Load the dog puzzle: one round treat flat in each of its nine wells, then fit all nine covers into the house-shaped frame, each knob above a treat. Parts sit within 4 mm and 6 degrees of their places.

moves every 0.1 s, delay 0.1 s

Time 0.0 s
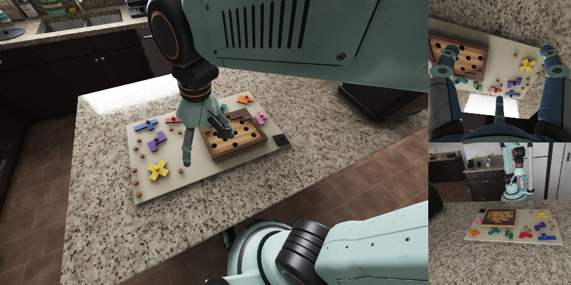C558 R491584307500600500401500488142t500418647i571541647m429541647e553506248

hold
R500504500
R500511499e500510501
R500519499e501520501
R500522498e501525501
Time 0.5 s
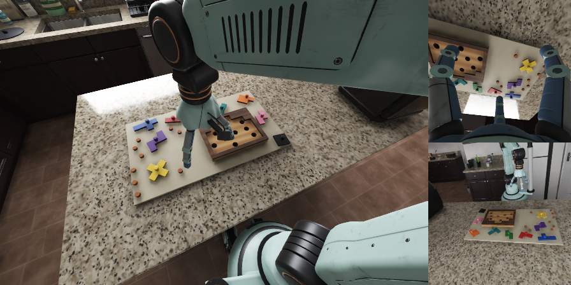C558 R491586306500600500401500489142t500418647i571541647m429541647e553504247

R500518499e501523500
R500514502e501521500
R500507502e501512500
hold
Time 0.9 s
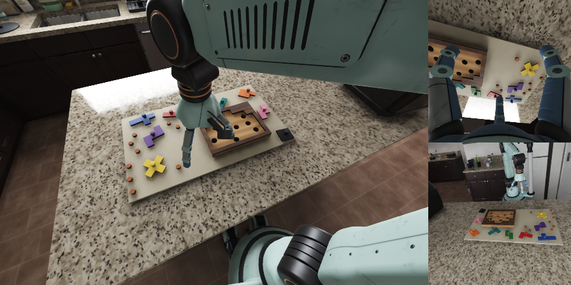C558 R491584306500600500401500489142t500418647i571541647m429541647e553505248

hold
R500501501
hold
hold
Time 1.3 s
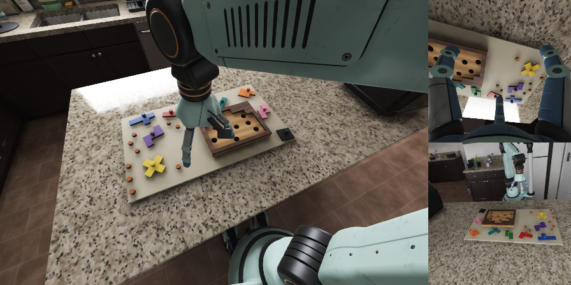C558 R491584306500600500401500489142t500418647i571541647m429541647e554506248

B503501507
R500500500 B508503522
B514505540
B519508553
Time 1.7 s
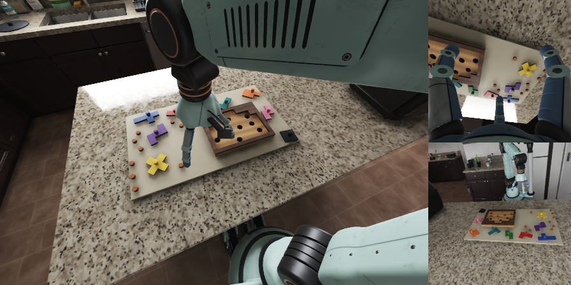C558 R491583306500600500401500489142t500418647i571541647m429541647e554506247

B523509561
B523509563
B521508557
B517507547
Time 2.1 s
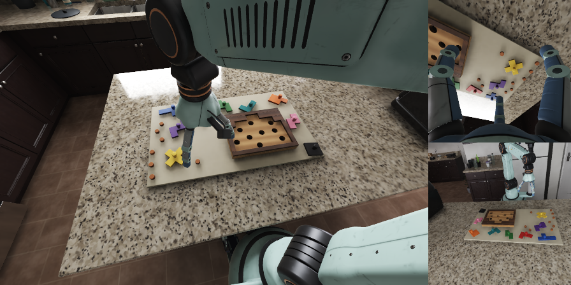C558 R491584306500600500401500489142t500418647i571541647m429541647e554506246

B511505532
B505502514
hold
hold
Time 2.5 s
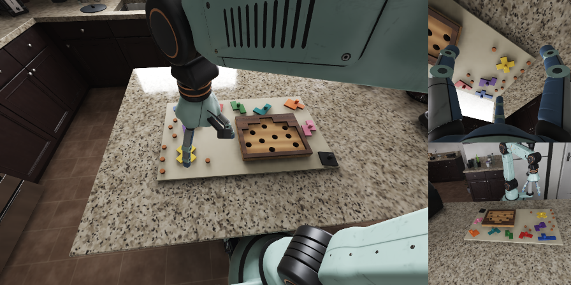C558 R491584306500600500401500489142t500418647i571541647m429541647e554506248

hold
hold
hold
hold
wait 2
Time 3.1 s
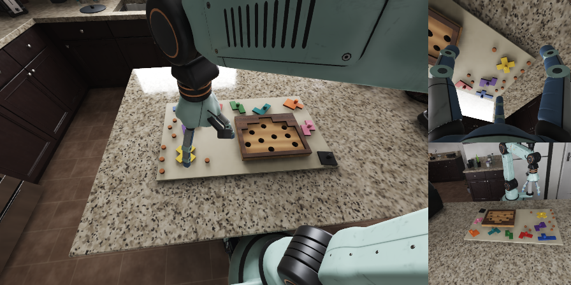C558 R491584306500600500401500489142t500418647i571541647m429541647e554506248

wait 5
R491504500t500504500i496498500m504498500
R481510499t500512500i490494500m510494500
R470516499t500512500i490494500m510494500
R463520498t500509499i491495499m509495499
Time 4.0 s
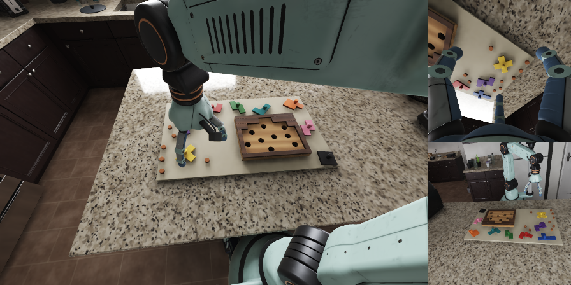C558 R485586306500600500401500489130t500427647i563536647m437536647e551506250

R459525497500499500500t500506500i491495500m509495500
R456529496t500505500i490495500m510495500
R457533496500499501500t500506500i490494500m510494500
R461536498t500507500i490494500m510494500
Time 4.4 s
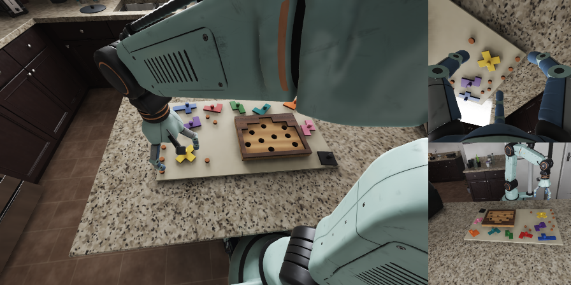C558 R467598304501600500401501488107t500435647i552530647m448530647e538509259

R466541498500499501500t500508500i490494500m510494500
R471544498500498501500t500508500i490494499m510494499
R479543498t500508500i490494495m510494495
R487538499t500508500i490494490m510494490
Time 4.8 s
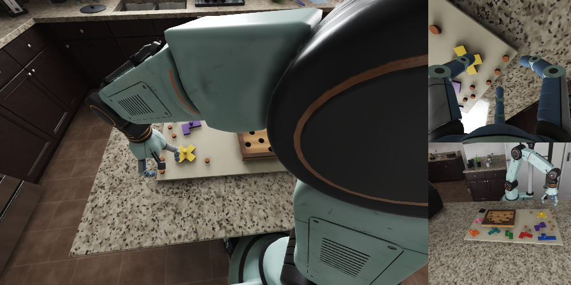C558 R453616304501600500401501485081t500445647i540523646m460523646e523515266

R493530499t500508500i489494488m511494488
R497521500t500511495i490494491m510494491
R499511500t500512491i490495495m510495495
Rt500512488i492495498m508495498
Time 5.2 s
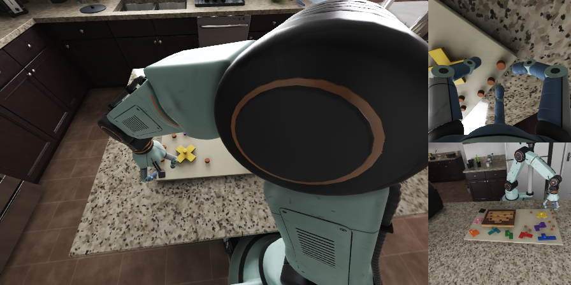C558 R450628303501600500401501485052t500458644i526515634m474515634e516520270

Rt500512490i495497499m505497499
Rt500509495i497498500m503498500
R500501500t500507498
R499506499t500505500
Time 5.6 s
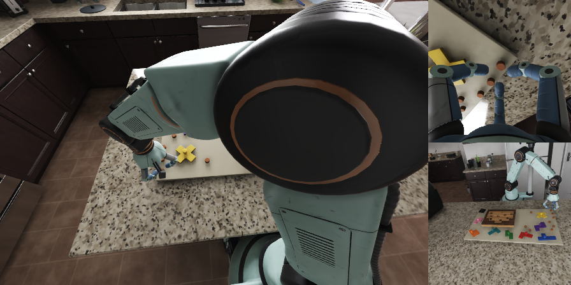C558 R449628303500600500401500485033t500472633i520511633m480511633e515520270

R498512498t500505500
R498514498t500501501
R500513499t500502500
R500508500
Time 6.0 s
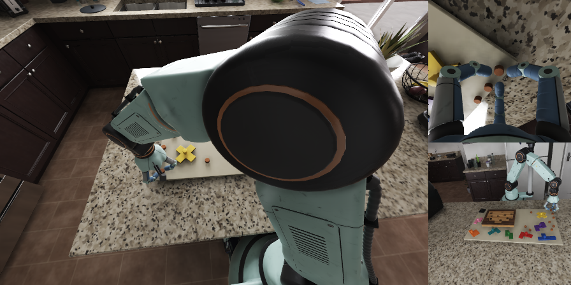C558 R449633303500600500401500485029t500476633i519511633m481511633e513521271

hold
hold
R500500500t500505500i496498500m504498500
R500501500
Rt500505500i495497500m505497500
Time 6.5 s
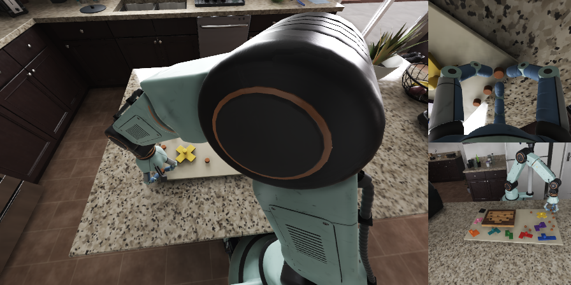C558 R449635303500600500401500485026t500479633i518511633m482511633e513522272

Rt500504500i495497500m505497500
Rt500504500i495497500m505497500
Rt500501500i498499500m505497500
Rt500500499i498499499m502499499
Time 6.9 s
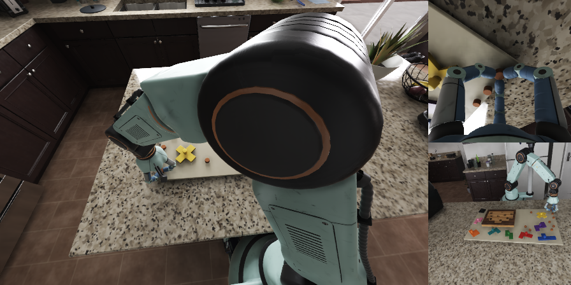C558 R449635303500600500401500485014t500485633i513508634m487507633e512522272

R500500500t500502497i495497496m504498496
R500493500t500504497m504498496
R502484501500501500500t500503498
R510474502500503501500
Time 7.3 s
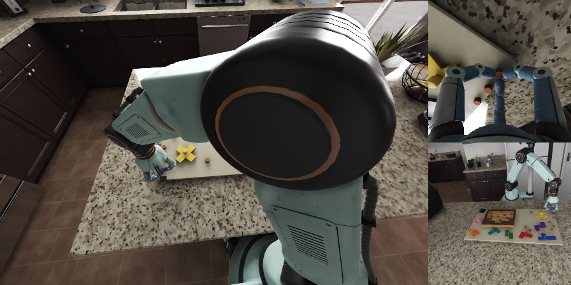C558 R449632303500600500401500486013t500484632i513507633m488507632e513521271

R520470503499505500500
R537474506499506500500
R551482509499507500500t500504498i495496496m504497497
R559491512499508500500
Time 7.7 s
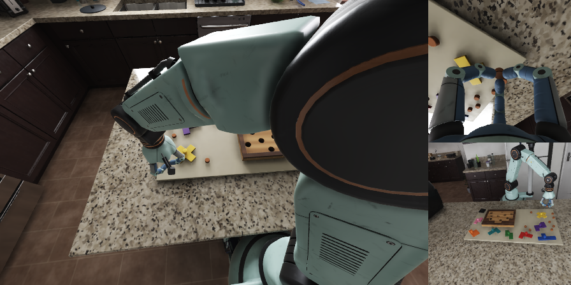C558 R461621305499600499400499493013t500484632i513507633m488507632e524515267

R560498513499508499500i494496496m505497497
R560500513498508499500t500505497m506496496
R559500513499508499500i493495495
R561500513499508499500
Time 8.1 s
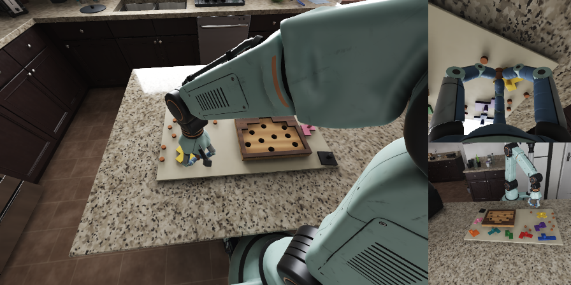C558 R488620310498600497400498506013t500484633i512507632m488507632e539510262

R560500513499507499500
R560500513499508498500
R560499512499508498500
R559499512499507499500
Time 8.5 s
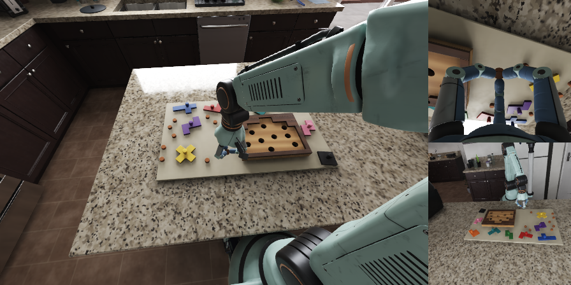C558 R514619316498600496402499518013t500484633i512507632m488507632e548507256

R559499513499508498500
R561499515499508498500
R560501515499507498500
R553505512499507498500
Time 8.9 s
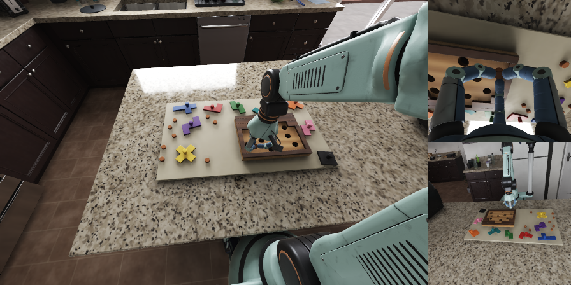C558 R541619322498600494404499529013t500484633i512507632m488507632e550507254

R544510509500506498500
R529516506500505499500
R514517503500503499500
R505512501i495495496m505497496
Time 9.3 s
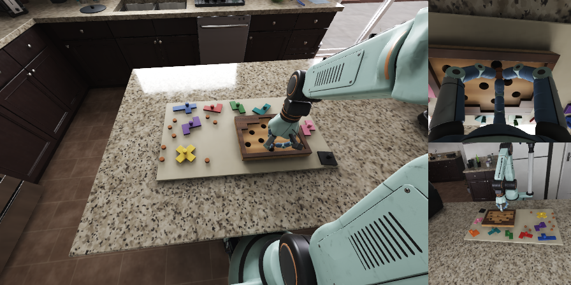C558 R557624325497600493407500538013t500484633i512507632m488507632e551508260

Rt500504498i497496497m504497497
R500501500500500499500
hold
Rt500504497
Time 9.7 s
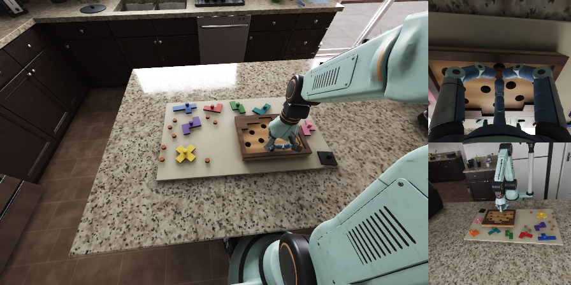C558 R557626325499600493407501538013t500484633i513506632m488506632e551509262

hold
R500504500
R500507500
R499507500
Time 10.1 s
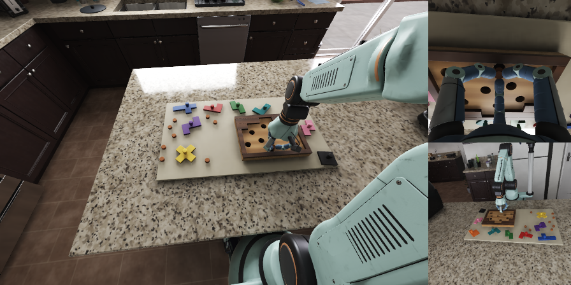C558 R557627325499600493407501538013t500484633i513506632m488506632e551509262

R499505500
hold
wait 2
R501501500t500502499i498498499m502498499
R501502500t500500501i499500500m501500500
